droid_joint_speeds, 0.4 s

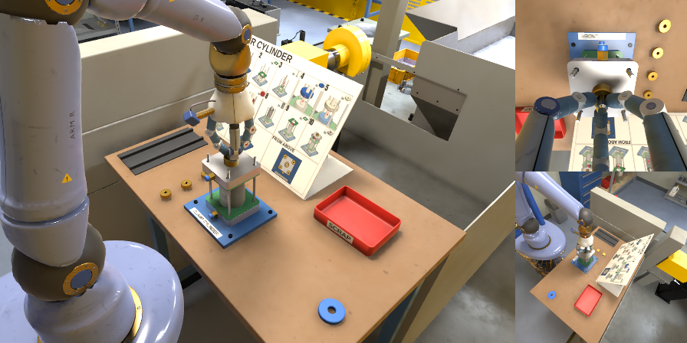R joints -3 7 7 112 -1 60 -44, 435 60 174, 0 0 -100, 58 81 0, 12, tips 0 -15 144, 12 9 144, -11 6 144. Torso joints 514. Base. Camera 1 -407 646, 57 52 -64, 69 -72 3

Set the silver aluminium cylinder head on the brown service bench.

[0.00, -0.02, 0.00, -0.03, 0.00, 0.05, 0.00, 0.82, 0.000, -0.009, 0.004, 0.011, 0.006, 0.004, -0.011, 0.007, 0.005, 0.001, -0.001, 0.000, 0.002]
